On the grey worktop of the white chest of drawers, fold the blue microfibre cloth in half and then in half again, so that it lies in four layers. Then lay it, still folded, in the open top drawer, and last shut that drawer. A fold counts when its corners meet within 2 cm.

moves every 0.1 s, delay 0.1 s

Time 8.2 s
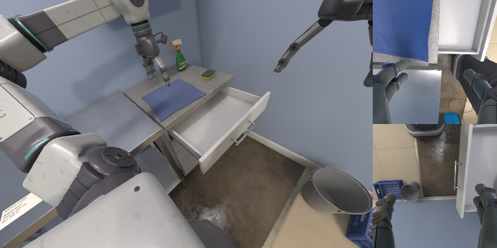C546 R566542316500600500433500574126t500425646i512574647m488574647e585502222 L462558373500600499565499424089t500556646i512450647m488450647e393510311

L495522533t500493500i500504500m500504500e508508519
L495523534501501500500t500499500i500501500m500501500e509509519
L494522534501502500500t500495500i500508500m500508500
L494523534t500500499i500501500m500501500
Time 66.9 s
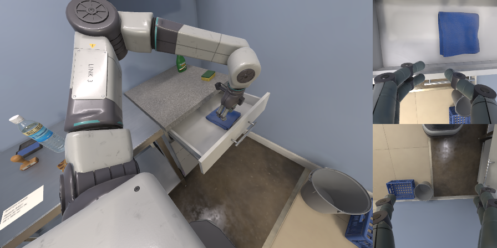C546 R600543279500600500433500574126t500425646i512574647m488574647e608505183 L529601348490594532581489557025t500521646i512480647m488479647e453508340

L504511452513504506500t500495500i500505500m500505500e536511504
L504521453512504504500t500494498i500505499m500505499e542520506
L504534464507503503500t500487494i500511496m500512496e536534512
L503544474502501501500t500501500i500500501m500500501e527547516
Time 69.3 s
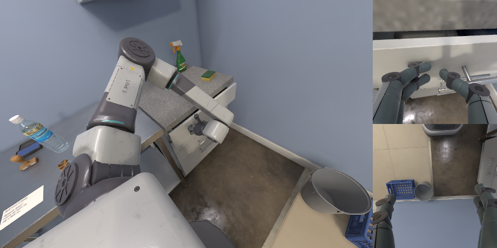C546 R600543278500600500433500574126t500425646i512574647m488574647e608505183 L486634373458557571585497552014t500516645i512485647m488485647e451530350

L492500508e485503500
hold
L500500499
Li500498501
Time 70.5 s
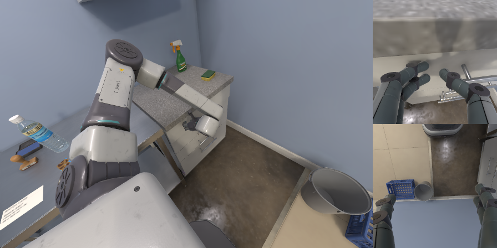C546 R600543278500600500433500574126t500425646i512574647m488574647e608505183 L480634379458557571585497552015t500516645i512483647m488485647e445530350

R500501498 L496500502i500502499
L497500503
L497500503
L496500503
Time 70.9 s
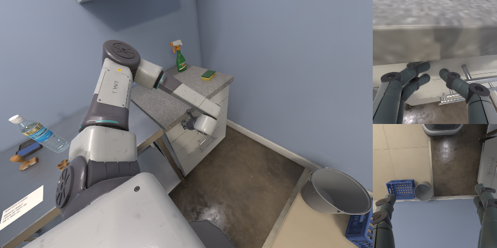C546 R600543278500600500433500574126t500425646i512574647m488574647e608505183 L479634381458557571585497552014t500516645i512485646m488485647e443530350

L496500503
L500500499i500499501
hold
hold
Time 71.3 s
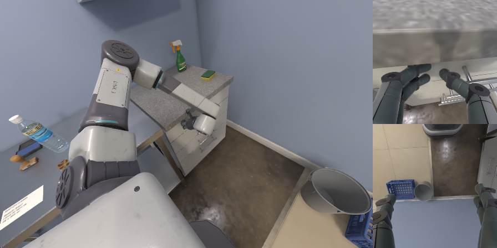C546 R600543279500600500433500574126t500425646i512574647m488574647e608505183 L478634381458557571585497552013t500516645i512486646m488485647e443530350

R500501498
hold
Li500498501
Lt500501500i500497501
L504499495t500506500i500491501m500494500
L511497488t500512500i500483501m500488500
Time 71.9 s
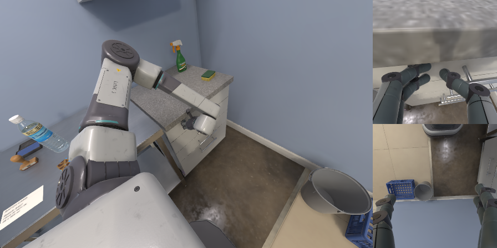C546 R600543278500600500433500574126t500425646i512574647m488574647e608505183 L479634380458557571585497552017t500518645i512483647m488484647e444530350

L518492478499500499500t500516500i500482500m500484500
L524485470497500498500t500518500i500483500m500482500
L523478467494501495500i500490500
L519472468491502492500
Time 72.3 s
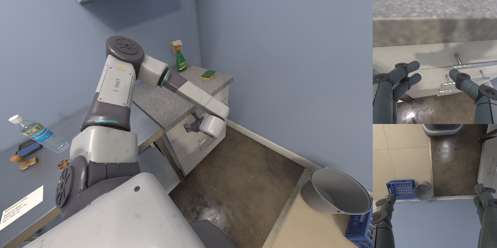C546 R600543278500600500433500574126t500425646i512574647m488574647e608505183 L488627369461561569586497552055t500537646i512464647m488465647e447526349

L516469469488502490500
L515468470488501489500
L513471475489501491500e463502493
L510479481492501494500
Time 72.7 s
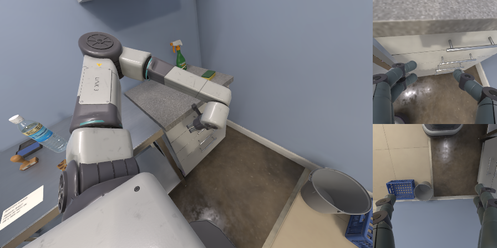C546 R600543278500600500433500574126t500425646i512574647m488574647e608505183 L495614356473577557586492550060t500539645i512462647m488462647e433523346

L506488489496500496500
L503495495498500498500
L500500498
hold
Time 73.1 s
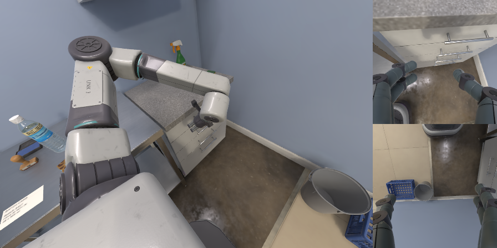C546 R600543279500600500433500574126t500425646i512574647m488574647e608505183 L496611354477581554586491550060t500539645i512462647m488462647e430524345

hold
hold
hold
hold
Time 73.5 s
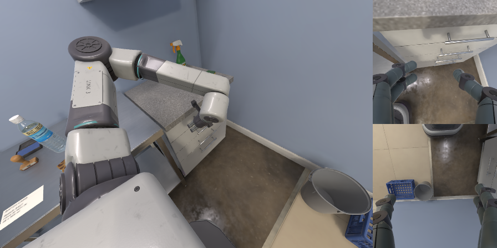C546 R600543279500600500433500574126t500425646i512574647m488574647e608505183 L496611354477581554586491550060t500539645i512462647m488462647e430524345

hold
hold
hold
hold
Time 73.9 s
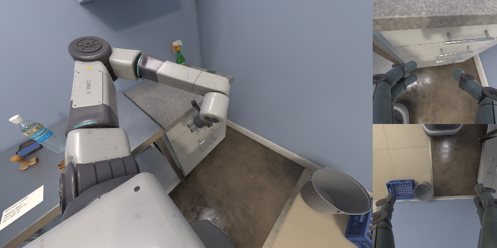C546 R600543279500600500433500574126t500425646i512574647m488574647e608505183 L496611354477581554586491550060t500539645i512462647m488462647e430524345

done
